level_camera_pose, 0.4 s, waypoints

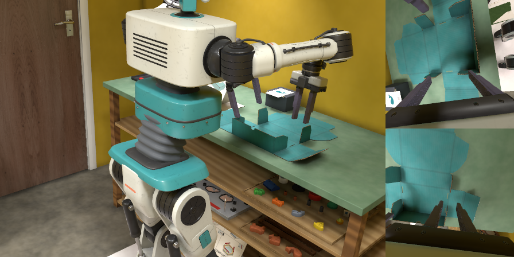R 426 603 1519, -9 99 -7, 63 0 -78, 42. L 250 626 1673, 30 95 6, -75 27 -61, 117. Base. Camera 722, 2 40 92, 100 -4 0
R606651630491599493563500422042 L562657668530595506425527439117 B500500500

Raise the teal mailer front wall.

R619656640500600500563500422042 L562658669530595507426528439118
